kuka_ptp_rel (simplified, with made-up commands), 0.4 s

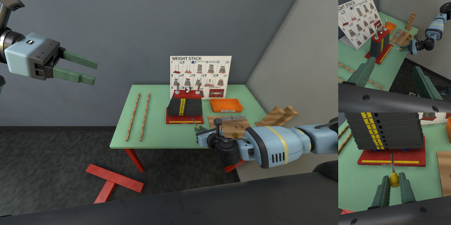R joints 95 55 -116 128 -9 -64 -78, 478 -205 84, 82 16 -55, 18 -98 0, 18. L joints 83 42 -21 108 -76 88 -20, 482 166 432, 17 -82 -54, -98 -20 -1, 74. Torso joints 439. Base. Head -7 49. Camera 173 -10 588, 66 -8 -75, -12 -99 0

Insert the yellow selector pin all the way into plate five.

R: PTP_REL {A1 -1.41, A2 -11.95, A3 6.36, A4 -2.72, A5 7.18, A6 -19.04, A7 3.17}
R: GRIP(0.0)
L: PTP_REL {A1 0.06, A2 -0.04, A3 -0.05, A4 0.11, A5 -0.05, A6 -0.02, A7 0.14}
